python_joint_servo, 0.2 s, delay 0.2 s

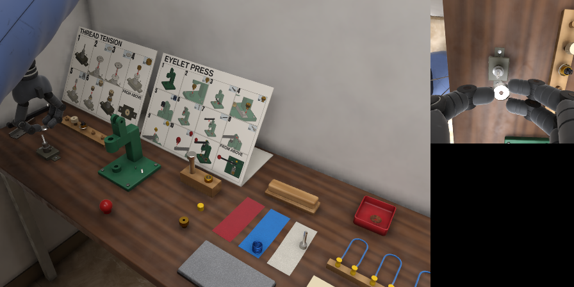R joints 118 -11 -113 104 -55 18 -156, 546 293 107, 2 1 -100, 100 3 2, 16, tips 0 -22 158, 15 17 160, -15 17 160. Torso joints 633. Base. Camera 103 -750 763, 63 51 -58, 63 -78 0
arm.servo_j([2.054, -0.201, -1.980, 1.822, -0.965, 0.314, -2.718])
arm.gripper.move(0.016)
arm.move_thumb(0.000, -0.022, 0.158)
arm.move_index(0.015, 0.017, 0.160)
arm.move_middle(-0.015, 0.017, 0.160)
torso.move(0.633)
base.move(0.000, 0.000, 0.000)

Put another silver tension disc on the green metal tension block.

arm.servo_j([2.030, -0.228, -1.986, 1.810, -0.952, 0.289, -2.718])
arm.gripper.move(0.001)
arm.move_thumb(0.000, -0.019, 0.157)
arm.move_index(0.015, 0.014, 0.159)
arm.move_middle(-0.015, 0.014, 0.159)
